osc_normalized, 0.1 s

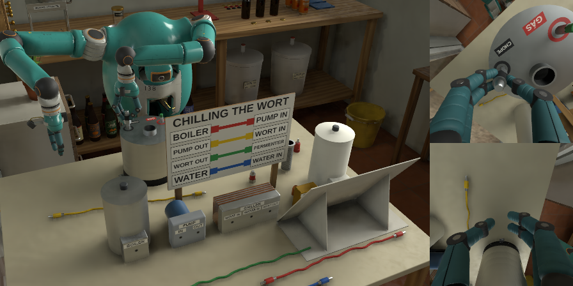R 391 -453 973, 0 0 -100, -100 -9 0, 21, tips 0 -20 146, 12 19 147, -12 18 146. L 345 -193 1026, -2 -5 -100, 64 77 -5, 11, tips 0 15 145, 12 -14 146, -12 -13 146. Base. Camera 1815 -509 1877, -76 35 -55, 40 91 2

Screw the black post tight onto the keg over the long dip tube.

[0.000, 0.000, 0.000, 0.000, 0.000, 0.000, 0.66, 0.000, 0.000, 0.000, 0.000, 0.000, 0.000, 0.000, 0.000, 0.000, 0.001, 0.000, -0.014, 0.000, 0.000, 0.000, 1.00, 0.000, 0.000, 0.000, 0.000, 0.000, 0.000, 0.000, 0.000, 0.000, 0.000, 0.000, 0.000]
